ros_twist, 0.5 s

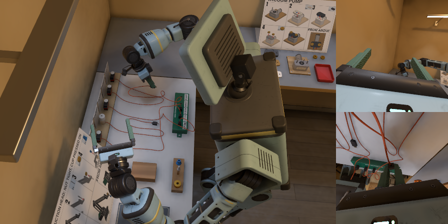R 410 -371 117, -48 6 -87, 31 -92 -23, 15. L 503 145 467, 31 -89 34, -94 -35 -6, 110. Base. Camera 291 833 1462, 2 -61 -79, -100 -7 3

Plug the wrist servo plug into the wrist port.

right_twist: {linear: {x: -0.075, y: 0.007, z: 0.026}, angular: {x: 0.40, y: -0.40, z: 0.39}}
right_gripper: {position: 0.000}
left_twist: {linear: {x: 0.000, y: 0.000, z: 0.000}, angular: {x: 0.00, y: 0.00, z: 0.00}}
left_gripper: {position: 0.110}
cmd_vel: {linear: {x: 0.000, y: 0.000}, angular: {z: 0.000}}
